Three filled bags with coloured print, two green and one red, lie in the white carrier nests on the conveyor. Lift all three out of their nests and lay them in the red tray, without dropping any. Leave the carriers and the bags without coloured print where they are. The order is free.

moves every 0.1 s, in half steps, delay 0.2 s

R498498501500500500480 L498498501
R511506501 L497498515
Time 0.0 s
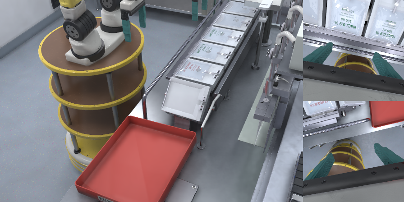C540 R473676560500600500454500411110e399598607 L546695631500600500454500411110e477605683

R531518503499500498500 L495500535
R554530502497500497500 L496500561
R574540501498500494500 L494498580
R588548502496500493500 L492498593
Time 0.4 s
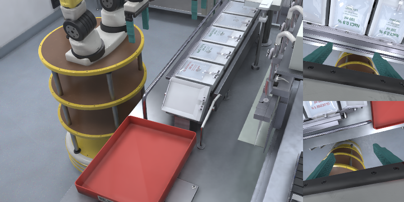C540 R478679560500600500454500411094e402598606 L545695636500600500454500411110e476604684

R595552502495500491500 L491498599
R598552502494500490500 L492498603
R599552501493502488500 L492498603
R599552501495502488500 L491498601
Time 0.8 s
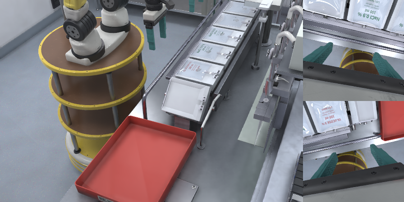C540 R498690560505600497454500411090e415600599 L544695656500600500454500411110e469601693

R599552501495500488500 L491498601
R591550500495500491500 L493500594
R579544502496500493500 L492500585
R561532498496500493500 L494498565
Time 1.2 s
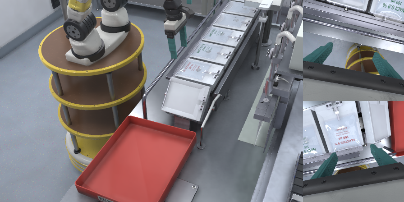C540 R519701560512599494453500412090e431605594 L543695678500600500454500411110e462600701

R541520499 L493498545
R523512499 L495498525
hold
hold
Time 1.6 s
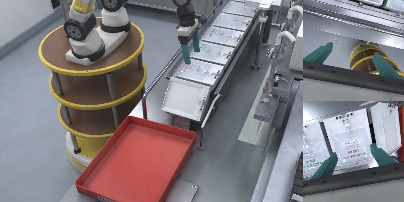C540 R532708560515599492453500412090e442610592 L542695691500600500454500411110e459599704

hold
hold
R498498501
hold
R496496501 L496498501
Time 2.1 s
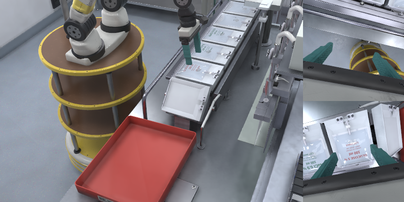C540 R532708560515599492453500412090e443611592 L542695691500600500454500411110e459599704

hold
hold
hold
R497520503
R498542504
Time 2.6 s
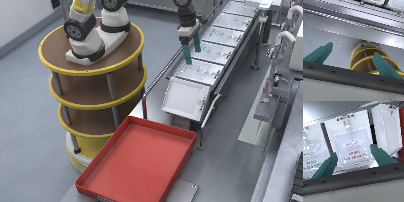C540 R532708560515599492453500412090e443611592 L542695692500600500454500411110e459599704

R500554503500498500500
R501558502
R502552499
R502540499 L497498500
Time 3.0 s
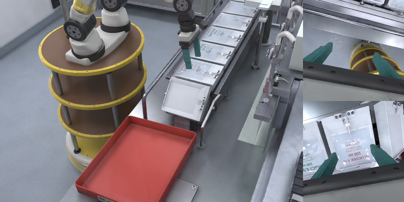C540 R532716560515599492453500412090e445612591 L542695692500600500454500411110e459599704

R502524499
R502516499
R500514500500498500490
R499514498500498500490
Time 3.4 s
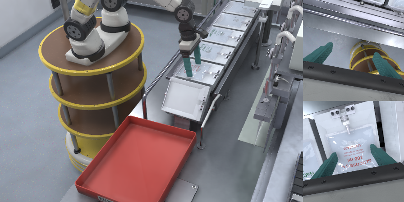C540 R533724560515599492454500411089e449615589 L542695692500600500454500411110e459599704

R499514498502500499490
R499514498502500499490
R498512501500500500490
R498512501500500500490
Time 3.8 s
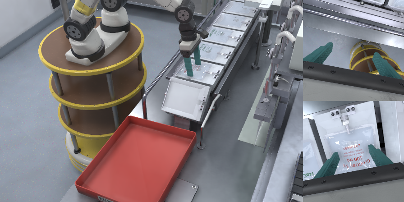C540 R533724560515599492454499411081e449615589 L542695692500600500454500411110e459599704

R498512501500500500490
R497512500500500500490
R496512501500500500490
R496512501500500500490
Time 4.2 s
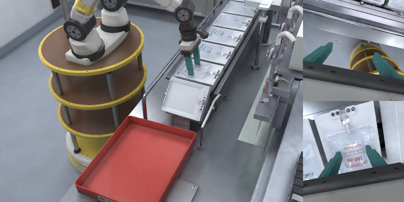C540 R534724560515598492454500411066e449615589 L542695691500600500454500411110e459599704

R496512501500500500490
R496512501500500500490
R496512501501500502490
R496512501501500502490
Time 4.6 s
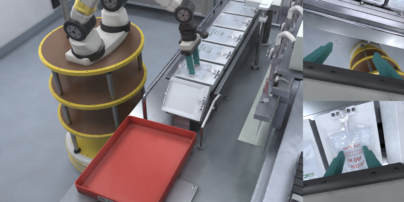C540 R534724560516598491454500411050e449615589 L542695691500600500454500411110e459599704

R496512501500500500490
R496512501500500500490
R494512499501500502490
R494512499501500502490
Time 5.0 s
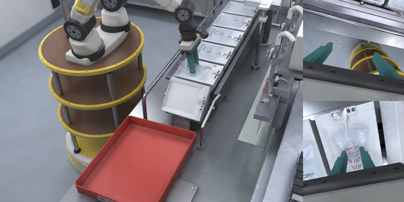C540 R534724560516598492454500411034e449615589 L542695691500600500454500411110e459599704

R496512501501500502490
R494512502500500500490
R494512502500500500491
R494512502501500502493
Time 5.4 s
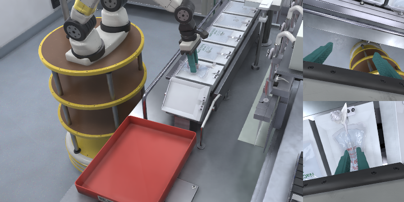C540 R534724560516598492454500411018e449615589 L542695691500600500454500411110e459599704

R494514502501500502494
R494514502501500502494
R494514502501500502495
hold
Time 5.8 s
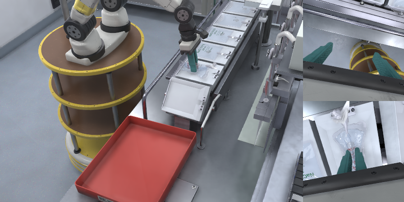C540 R534724560516598492454500411011e449615589 L542695691500600500454500411110e459599704

hold
R493498504
R490480506
R487456506
R483432501
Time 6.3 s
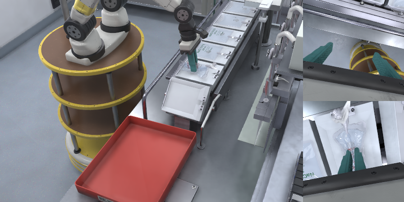C540 R533723560516598492454500411008e448614589 L542695691500600500454500411110e459599704

R467422483
R453424459
R442450434
R438480416
